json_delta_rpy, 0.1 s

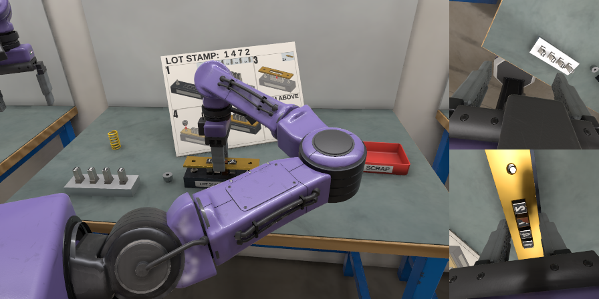R 437 -430 70, 0 0 -100, -92 39 0, 44. L 557 -6 249, 0 0 -100, 0 -100 0, 94. Camera -242 -290 519, 84 -19 -52, -25 -97 -5

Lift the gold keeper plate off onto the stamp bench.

{"right": {"position": {"x": -0.5, "y": 0.2, "z": 2.6}, "grip": 0.36}}
